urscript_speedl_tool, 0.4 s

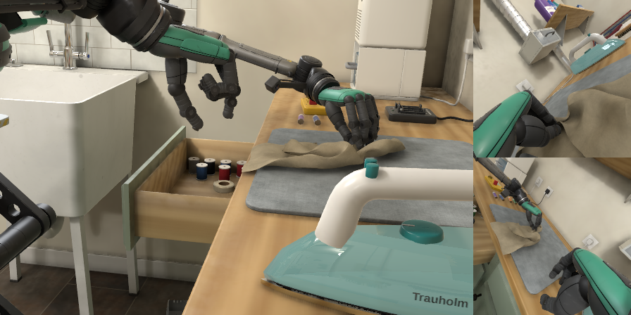R -27 161 686, 23 97 10, 87 -25 43, 18, tips 15 24 124, 15 69 125, 6 43 74, -10 40 66, -21 39 60. L 231 266 930, 27 81 -51, -37 58 73, 0, tips 18 -43 124, 16 -54 126, 5 -40 122, -13 -47 122, -28 -49 109. Camera 471, 1 31 95, 100 -3 0

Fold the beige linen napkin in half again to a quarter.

speedl(in_tool([0.000, 0.001, 0.000, 0.00, 0.00, 0.00]), a=5) # right
rq_move(209) # right
set_thumb([0.000, 0.000, 0.000]) # right
set_index([0.000, 0.000, 0.000]) # right
set_middle([0.000, 0.000, 0.000]) # right
set_ring([0.000, 0.000, 0.000]) # right
set_little([0.000, 0.000, 0.000]) # right
speedl(in_tool([-0.001, 0.001, -0.001, 0.00, 0.00, 0.00]), a=5) # left
rq_move(254) # left
set_thumb([0.000, 0.000, 0.000]) # left
set_index([0.000, 0.000, 0.000]) # left
set_middle([0.000, 0.000, 0.000]) # left
set_ring([0.000, 0.000, 0.000]) # left
set_little([0.000, 0.000, 0.000]) # left
